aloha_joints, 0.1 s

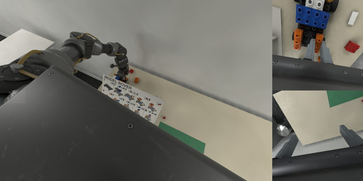R joints -4 135 2 124 -58 34 136, 355 -479 549, 0 0 -100, 0 100 0, 110. L joints 59 40 -97 63 -55 -9 30, 508 404 57, 0 0 -100, 99 13 0, 14. Torso joints 884. Base. Head 32 62. Camera 103 32 831, 40 25 -88, 53 -85 0
[1.025, 0.699, -1.685, 1.107, -0.964, -0.163, 0.516, 0.13, -0.075, 2.363, 0.028, 2.160, -1.008, 0.595, 2.381, 1.00, 0.884, 0.000, 0.000, 0.000, 0.557, 1.080]

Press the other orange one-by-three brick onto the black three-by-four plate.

[1.017, 0.690, -1.689, 1.086, -0.952, -0.157, 0.506, 0.00, -0.083, 2.368, 0.035, 2.157, -1.006, 0.598, 2.385, 1.00, 0.884, 0.000, 0.000, 0.000, 0.556, 1.080]
